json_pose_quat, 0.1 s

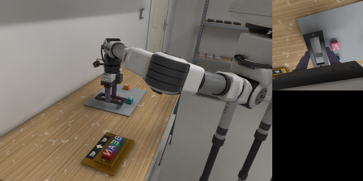R 654 -288 53, 0 0 -100, -56 -83 0, 55. Camera 793 485 463, -28 -86 -43, -96 27 9
{"arm": {"position": [0.654, -0.288, 0.053], "rotation": [0.001, 0.956, -0.292, 0.001], "gripper": 0.055}}

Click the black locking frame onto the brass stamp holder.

{"arm": {"position": [0.655, -0.285, 0.082], "rotation": [0.000, 0.951, -0.309, 0.001], "gripper": 0.045}}
